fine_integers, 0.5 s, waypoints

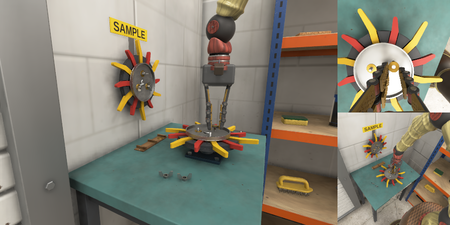R 514 -200 109, 0 0 -100, -98 -21 0, 22. Base. Camera 430 372 260, 39 -90 -21, -92 -39 0
51441,-20045,10868,24423,-19740,2,2214,0,0,0

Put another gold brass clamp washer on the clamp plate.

51503,-20314,10867,24126,-20045,46,1896,0,-6,-3
